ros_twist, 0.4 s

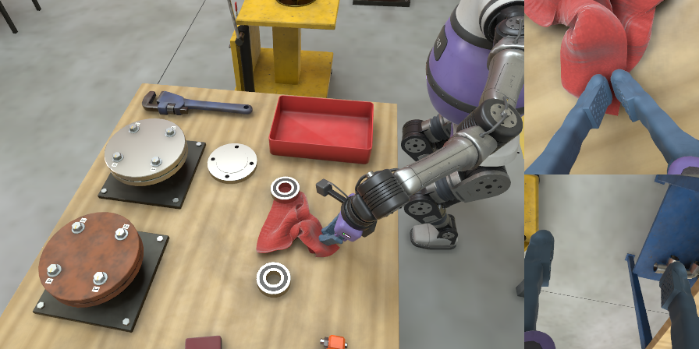R 445 6 201, 0 0 -100, 0 100 0, 100. L 454 793 28, 41 -8 -91, -19 -98 0, 3. Camera 455 1271 809, 17 -62 -77, -98 -20 -6

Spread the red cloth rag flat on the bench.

right_twist: {linear: {x: 0.000, y: 0.000, z: 0.000}, angular: {x: 0.00, y: 0.00, z: 0.00}}
right_gripper: {position: 0.100}
left_twist: {linear: {x: -0.007, y: 0.008, z: -0.030}, angular: {x: 0.01, y: 0.11, z: 0.15}}
left_gripper: {position: 0.030}
